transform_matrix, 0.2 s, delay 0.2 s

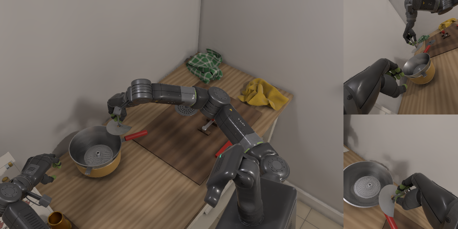R 670 -166 219, 7 1 -100, 99 -9 7, 3, tips 16 35 124, 23 53 125, 7 53 125, -10 43 56, -22 41 51. L 708 136 215, 13 -45 -89, -25 85 -47, 22, tips 15 -28 124, 21 -65 126, 4 -65 125, -12 -66 122, -28 -68 109. Base. Camera 60 468 1125, 35 -60 -72, -86 -51 0
right matrix: 0.094 0.993 0.067 0.670 0.995 -0.095 0.013 -0.166 0.019 0.066 -0.998 0.219; gripper: 0.003; thumb: 0.016 0.035 0.124; index: 0.023 0.053 0.125; middle: 0.007 0.053 0.125; ring: -0.010 0.043 0.056; little: -0.022 0.041 0.051
left matrix: -0.960 -0.247 0.131 0.708 -0.279 0.850 -0.447 0.136 -0.001 -0.465 -0.885 0.215; gripper: 0.022; thumb: 0.015 -0.028 0.124; index: 0.021 -0.065 0.126; middle: 0.004 -0.065 0.125; ring: -0.012 -0.066 0.122; little: -0.028 -0.068 0.109
base: 0.000 0.000 0.000

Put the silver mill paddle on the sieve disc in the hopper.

right matrix: -0.032 0.996 0.083 0.714 0.999 0.030 0.025 -0.087 0.022 0.084 -0.996 0.218; gripper: 0.000; thumb: 0.015 0.047 0.120; index: 0.022 0.048 0.123; middle: 0.006 0.047 0.122; little: -0.021 0.041 0.051
left matrix: -0.960 -0.246 0.131 0.708 -0.279 0.850 -0.446 0.137 -0.001 -0.465 -0.885 0.215; index: 0.021 -0.066 0.125
